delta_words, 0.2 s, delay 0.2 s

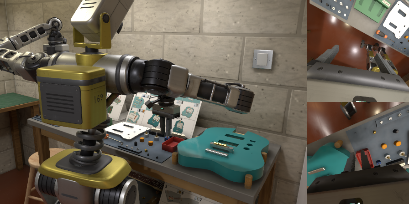R 56 400 1020, 0 100 0, -74 0 67, 18. L -448 181 1233, 0 100 0, 93 0 -36, 110. Base. Camera 503, 0 26 97, 100 -1 0

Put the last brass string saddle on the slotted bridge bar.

R left 38 away 10 ccw 42 open 1 B500500500
